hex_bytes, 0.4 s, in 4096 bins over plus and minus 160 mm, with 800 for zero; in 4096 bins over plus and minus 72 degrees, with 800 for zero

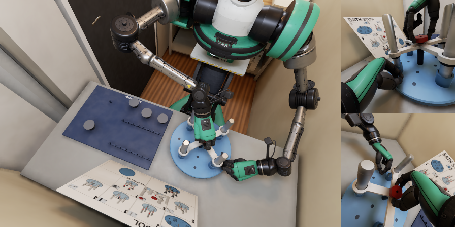R 158 669 227, 4 100 0, 21 -1 -98, 36, tips 14 21 124, 24 72 126, 6 71 125, -10 43 56, -22 41 51. L 254 766 148, -44 83 35, 87 29 40, 0, tips 16 -44 123, 23 -51 125, 6 -48 123, -10 -43 56, -22 -42 51. Base. Camera 804, 2 89 45, 100 -2 0

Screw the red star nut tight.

7F38057FD8017FECD7C68800800800800800800800800800800800800800800800800800800800800800FFF800800800800800800800800800800800800800800800800800800
